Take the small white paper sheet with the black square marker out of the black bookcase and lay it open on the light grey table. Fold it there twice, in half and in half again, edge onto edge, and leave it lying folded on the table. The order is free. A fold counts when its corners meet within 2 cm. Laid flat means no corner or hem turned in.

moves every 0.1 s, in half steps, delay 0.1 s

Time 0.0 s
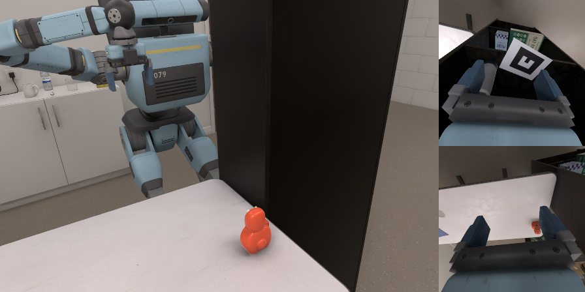C524 R439544461500600500585500553094e340513473 L530533531500600500584500554094e590502610

hold
R509504514497508497500 L516500513500502500500
R524510536494518489500 L539502537500504500500
R540514558489528483500 L565504561500508500500
R551516571485536478500 L582504579500510500500e536532600
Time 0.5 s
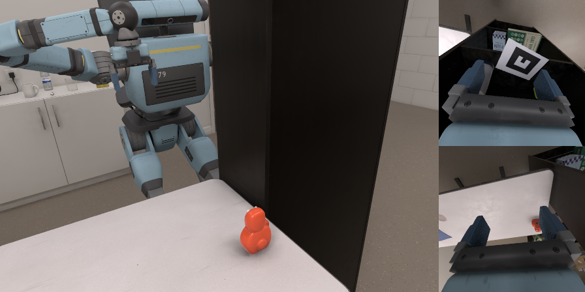C524 R442546466505600496589497545094e340513473 L535533536500600500586500552094e592504614

R554520578483538476500 L588504585500510500500e532536610
R555520580484540474500 L591504586500512500500e526544612
R555520580484540474500 L590506584502512499500e519546610
R554520578484540474496 L590506584502510499500e512548608
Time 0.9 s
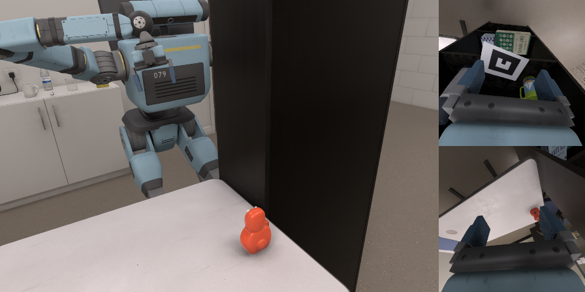C524 R454550483520596480597483518094e345509472 L555534555500600499590501544094e599513638

R558522577486540473500 L591504586502510499500e504548605
R562522575488540472491 L591504586502512499500e498550601
R570524570492540471500 L592506584500512500500e493552596
R579528565495540468495 L592506584500510500500e486548590
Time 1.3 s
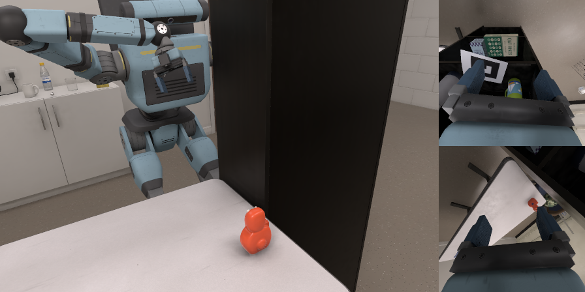C524 R467555500530588462593465492085e362501471 L574535574500600500593500536094e600523661

R583532564496538465500 L583504576501510497500
R585530563498538465494e640488515 L568502565501508497500
R584530561498538465500e645494524 L545502541502506499500
R586530560496536465495e648504533 L519500518
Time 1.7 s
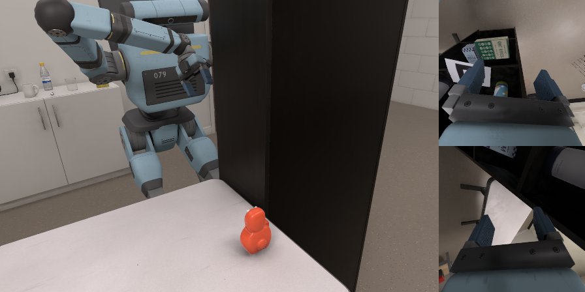C524 R485562514538578450575442467074e392496473 L591536589500600500595500530094e597533678

R585530558497536467500e645512543
R584530557497536467500e640520551 L499500498
R586528556496532472500e630524559 L499500498
R589528553494526477496
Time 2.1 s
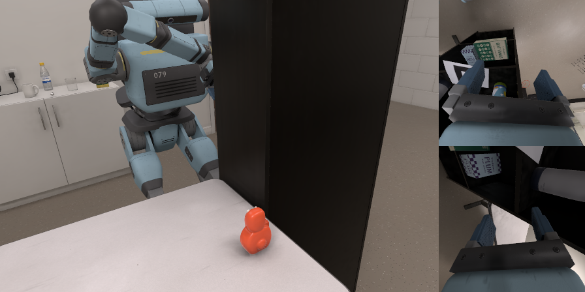C524 R504568527541566437547426453069e424499483 L592536590500600500596500529094e596534680

R592526547491520482500
R592524543489518487500
R592524541490516489500
R592524543490516489497
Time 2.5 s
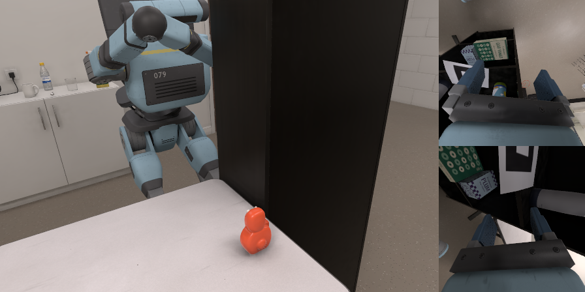C524 R524574538537557426530418452065e449505498 L592536590500600500596500529094e596534680

R582522538490514491500
R566516529493510492500e553542553
R547510519495508493500e536570517
R522506507e516554496
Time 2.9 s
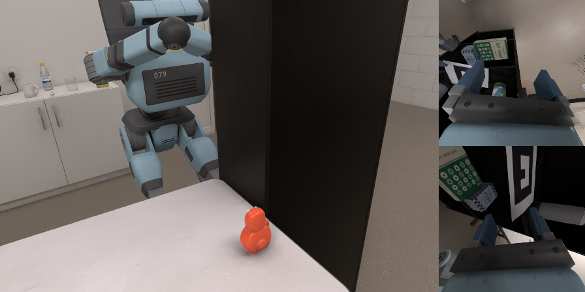C524 R541578546534549420519413455062e464513513 L592536590500600500596500529094e596534680

Re502520493
hold
hold
R501500497
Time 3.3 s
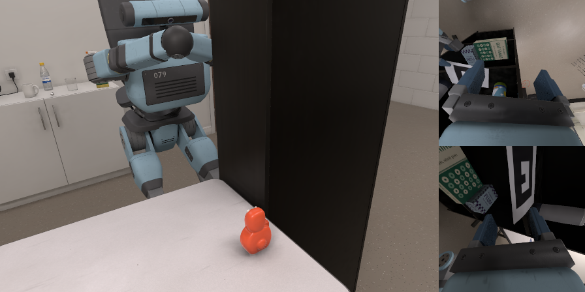C524 R542579547533549419518413455062e466521513 L592536590500600500596500529094e596534680

R501500497498500501494
R505502490496500499500
R509506478492500496489
R513510465488500496500e499504496
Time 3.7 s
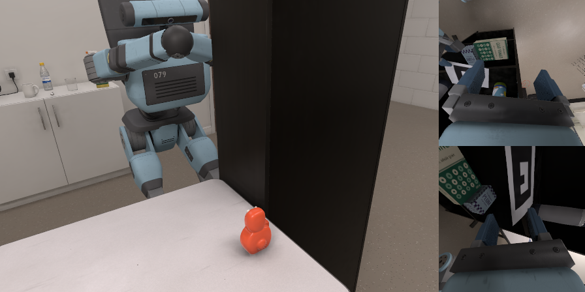C524 R543579545534546418518411457051e466520513 L592536590500600500596500529094e596534680

R517512458483500495494e501510496
R518512457483500494500e501512496
R517512458483500494500e501512496
R514512463485500495500e501514496
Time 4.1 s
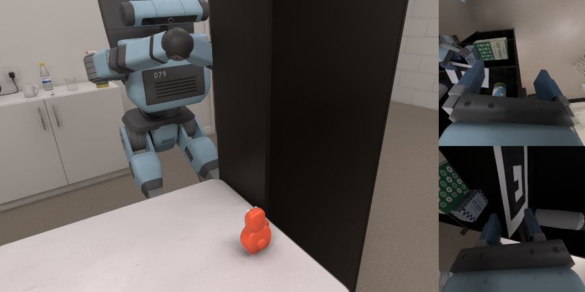C524 R547582536535535413514406468045e466522512 L592536590500600500596500529094e596534680

R512510468488500496500e501510497
R508506480e499506496
R502502495497500499500
hold
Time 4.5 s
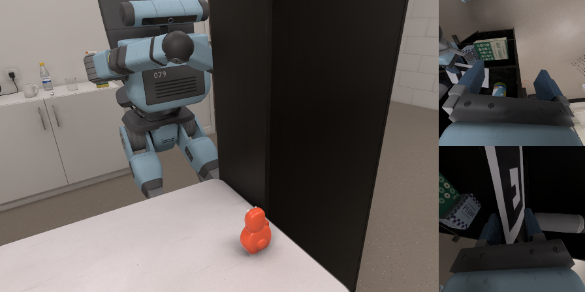C524 R549584530536528411511404475045e467524512 L592536590500600500596500529094e596534680

R500498500500500500460
R500498500500500500460
R500500500500500500460
hold
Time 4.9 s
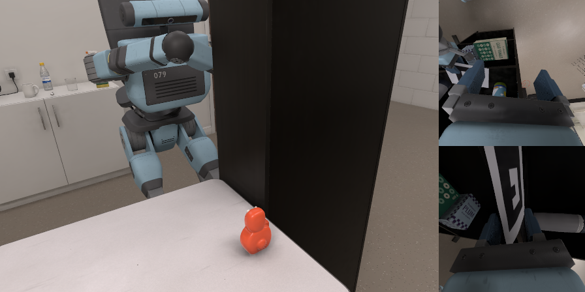C524 R549583531536527411511404475035e467524512 L592536590500600500596500529094e596534680

R500500500500500500476
hold
hold
hold
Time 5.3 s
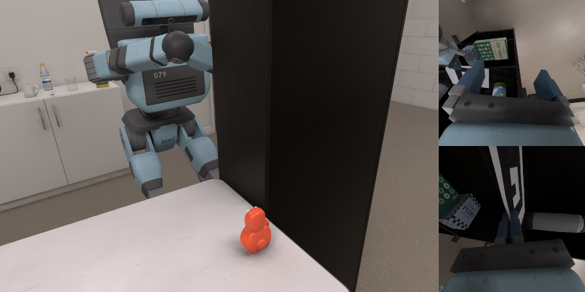C524 R549583531536527411511404475002e467524512 L592536590500600500596500529094e596534680

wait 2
R499488503508500504500
R498476505517500506500
R496468506524500508500
R494462506527500509500
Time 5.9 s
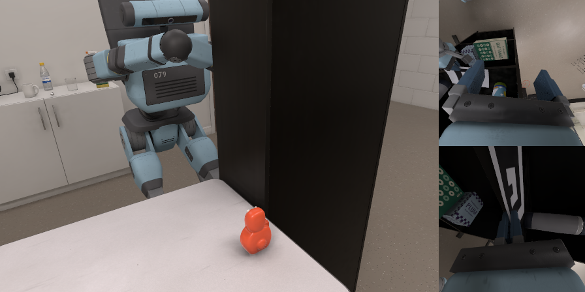C524 R548580531535536414514407467002e465523510 L592536590500600500596500529094e596534680

R491458512528500511500
R490454514528498513500
R483448517531496514500
R474442522533496514500
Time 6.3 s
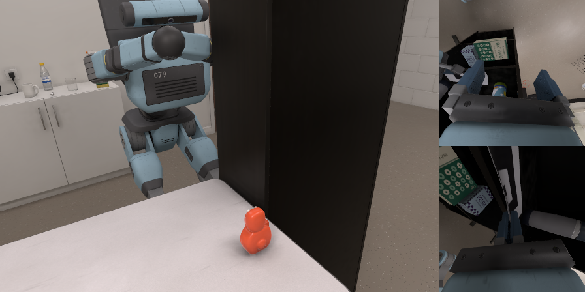C524 R546570534531557424523418448002e461520505 L592536590500600500596500529094e596534680

R465438528533494514500
R458440530533492514500e467472474
R447450530531492514500e464460477
R439460531527490516500e463470475
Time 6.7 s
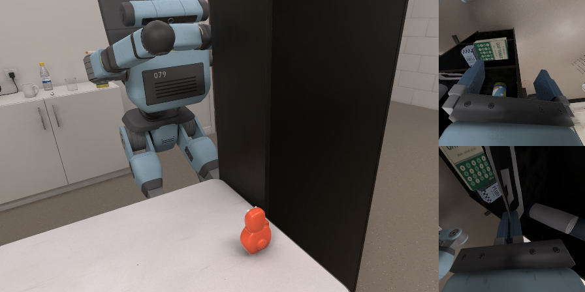C524 R538557540528576442534435431002e454516498 L592536590500600500596500529094e596534680

R442470528522490513500e464474477
R452480520516492509500e467468484
R472490512510496505500e480476492
hold
